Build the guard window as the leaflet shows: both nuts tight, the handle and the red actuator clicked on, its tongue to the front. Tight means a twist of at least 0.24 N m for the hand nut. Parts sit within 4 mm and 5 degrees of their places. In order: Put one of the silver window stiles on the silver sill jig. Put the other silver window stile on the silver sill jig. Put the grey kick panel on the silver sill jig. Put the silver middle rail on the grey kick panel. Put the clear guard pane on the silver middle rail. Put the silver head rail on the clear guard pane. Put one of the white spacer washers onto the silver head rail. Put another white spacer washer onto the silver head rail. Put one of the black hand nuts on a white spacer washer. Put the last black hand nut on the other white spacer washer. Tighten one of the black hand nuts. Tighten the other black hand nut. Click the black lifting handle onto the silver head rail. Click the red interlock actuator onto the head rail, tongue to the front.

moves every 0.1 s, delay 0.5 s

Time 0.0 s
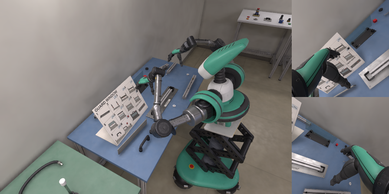C541 R555683565499600500422499563096t515488623i521606624m504606625r487607622l472604602e642664594 L497695493500600500578500437096t515512623i521394624m504394625r488393622l472396602e518691404

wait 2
Ri501500500r500489501l500498501
Ri502500500m501500500r500458494l502476507
Rm502500500r502436467l506446496
Rm502500500r503449447l507439468
Ri501500500r502476456l504462454
Rl502488463
Rl500500483
Ri500498501r500501495l501500494
R499501505t500506501i500491501m500494500 L500498497500503501500
R498503513500501500500t500511501i500486501m500488500 L499495493501507501500
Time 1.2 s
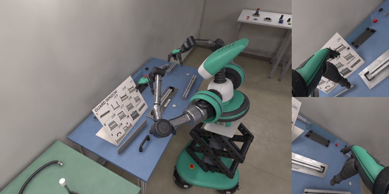C541 R555683565499600500422499563096t515488623i523606624m506606625r490540581l478542587e642664594 L497695493500600500578500437096t515512623i521394624m504394625r488393622l472396602e518691404

R494507529t500511501i500488500m500488500 L499491486503514502500
R491511544500502500500t500513500i500490499m500488500 L499488478505522503500
R488515556500503500500t500513500i500489500m500488500 L502486470506528504500
R488516562501503500500t500513500i500488500m500488500 L504485466507530504500
R487518564501503500500t500512500i500494500m500488500e505510504 L508485463508531503500
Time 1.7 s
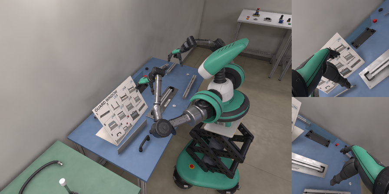C541 R554683566499600500422500563095t515491624i524599626m506603625r490540567l479539559e642665594 L497694492499600500576500435096t515512623i521394624m504394625r488393622l472396602e519691403

R487519564501504500500t500504500i500495500m500495500 L510484460509531502500
R487520563t500503500m500495500 L513484457509531501500
R487521562501503501500t500499500i500499500m500499500 L515484456509530501500
R486524562501503501500t500509499i500496500m500495499r500500498l500500499 L514488462507525500500
R487526561501504500500t500502500i500499500m500499500r500499500l500500501 L511492471505518499500
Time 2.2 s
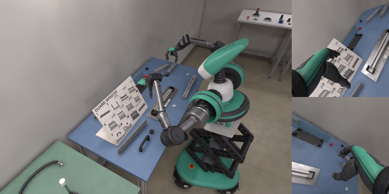C541 R549690591500600500425500566056t515511624i524580625m506583625r490540566l479539559e645671597 L498688480495599510543511410096t515512623i521394624m504394625r487393622l472396602e538682381

R487530559501503500500t500506499i500496499m500496499r500500499l500501500e481510499 L506496483502511499500
R487533557501503501500t500498500i500501500m500501500r500500501l500500501e480508497
R488538554501503501500e477512496 Le497502501
R490542549
R491550540501502500500i500501500
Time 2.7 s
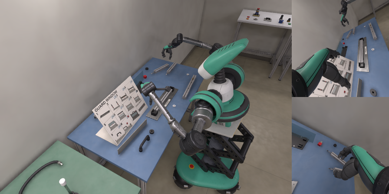C541 R542701623501600500428501570043t515518624i524576625m506576625r490540565l479539559e640677597 L505681460500597525495525403096t515512623i521394624m504394625r487393622l472396602e553680373

R492552531502502501500
R495546520
R497534510
R498518503
R499508501
